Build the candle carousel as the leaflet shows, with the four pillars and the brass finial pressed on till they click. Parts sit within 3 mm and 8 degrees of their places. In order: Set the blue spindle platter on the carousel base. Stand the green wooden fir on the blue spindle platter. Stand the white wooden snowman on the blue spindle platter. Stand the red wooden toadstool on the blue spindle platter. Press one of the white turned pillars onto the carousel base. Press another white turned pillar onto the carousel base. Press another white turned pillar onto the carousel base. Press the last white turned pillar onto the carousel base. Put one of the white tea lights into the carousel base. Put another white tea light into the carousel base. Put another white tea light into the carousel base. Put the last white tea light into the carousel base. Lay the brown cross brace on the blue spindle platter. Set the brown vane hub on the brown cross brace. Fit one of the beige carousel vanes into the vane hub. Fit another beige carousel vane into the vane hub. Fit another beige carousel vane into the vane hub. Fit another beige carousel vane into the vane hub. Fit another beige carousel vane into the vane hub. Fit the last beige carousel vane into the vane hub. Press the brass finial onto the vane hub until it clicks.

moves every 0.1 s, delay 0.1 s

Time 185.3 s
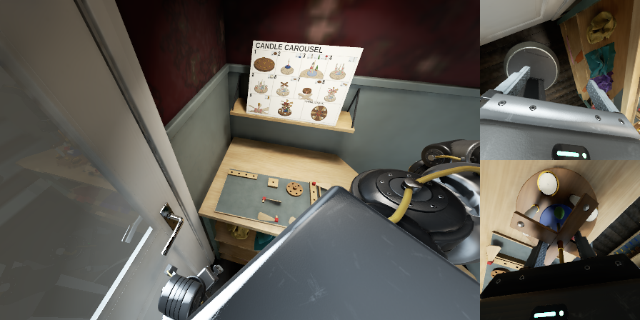C546 R644657330497600493553496415052e640545291 L472673272509597524572477566110e446646189 E462547

hold
hold
R499498499
R499489499
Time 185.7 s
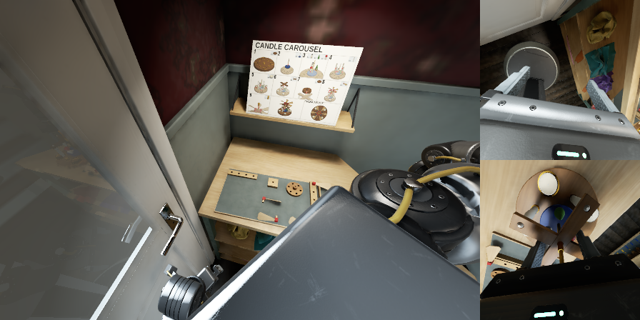C546 R644658330497600494553497415060e640545290 L471673272509597524572477566110e445646189 E462547

R500477500
R500463500e500481488
R499454500
R495451502500497501500
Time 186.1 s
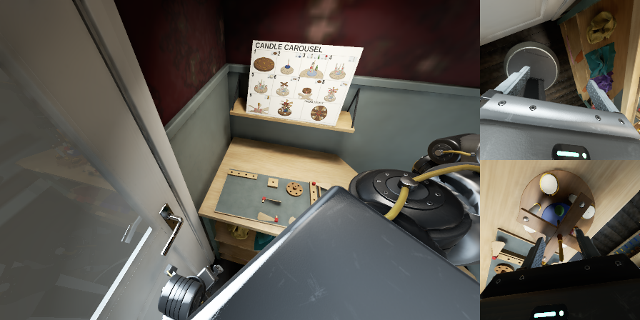C546 R644649330497600494553497415060e640540287 L471673272509597524572477566110e445646189 E462547

R488456506500492501476
R475476514500482501500
R462499520501473501500
R455514525502469501500e497511528
